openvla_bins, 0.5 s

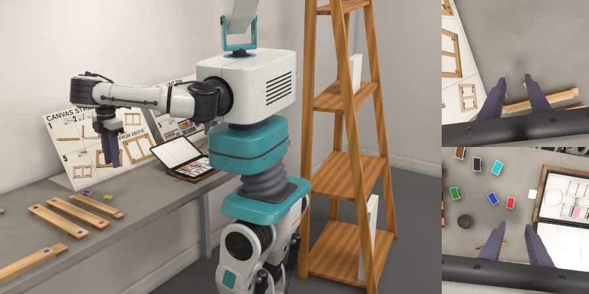R -40 -69 1988, 4 93 35, -64 29 -71, 40. L -384 54 1670, 4 93 36, 70 23 -68, 40. Base. Camera 745, -4 -93 -35

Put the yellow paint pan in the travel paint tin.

128 128 128 128 128 128 80 118 168 97 125 58 102 80 128 128 128
